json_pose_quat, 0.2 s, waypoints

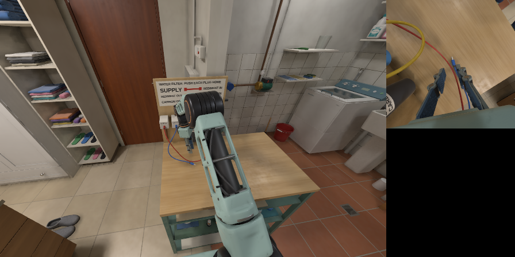R 610 45 152, -6 -17 -98, -93 38 0, 31. Base. Head -9 35. Camera 7 122 744, 80 -12 -58, -15 -99 0
{"arm": {"position": [0.610, 0.045, 0.152], "rotation": [0.074, 0.555, -0.827, 0.052], "gripper": 0.031}, "base": [0.000, 0.000, 0.000], "head": [-0.151, 0.620]}

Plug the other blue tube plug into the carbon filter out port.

{"arm": {"position": [0.599, 0.040, 0.124], "rotation": [0.047, 0.556, -0.829, 0.035], "gripper": 0.025}, "head": [-0.151, 0.618]}
